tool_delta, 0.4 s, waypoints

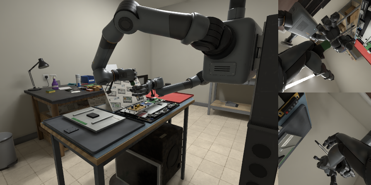R -38 188 875, -98 5 -21, 21 3 -98, 63, tips 16 7 123, 27 86 125, 6 86 125, -16 86 121. L -32 95 927, 34 -3 94, -94 7 34, 25, tips 16 6 124, 24 -36 72, 6 -36 69, -13 -37 59. Base. Camera 370, 0 22 98, 100 1 0

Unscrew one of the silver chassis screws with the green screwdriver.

R489476370516510517499t500501500i500499500m500501500r500500500 L500500500500500500501t500500500i500499498m500498496r500498497 B500500500
